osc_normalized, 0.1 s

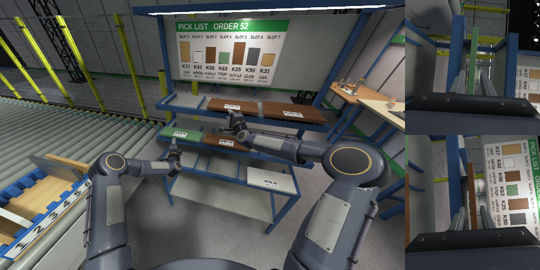R 722 -146 473, 98 18 -1, 1 0 100, 34. L 744 187 255, 99 15 -1, 1 0 100, 34. Base. Head 0 37. Camera 61 0 836, 80 0 -61, 0 -100 0

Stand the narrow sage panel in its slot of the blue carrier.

[0.043, -0.011, 0.001, 0.000, -0.007, -0.007, 0.38, 0.041, -0.009, 0.000, 0.000, -0.007, 0.000, 0.39, 0.000, 0.000, 0.000, 0.000, 0.000]
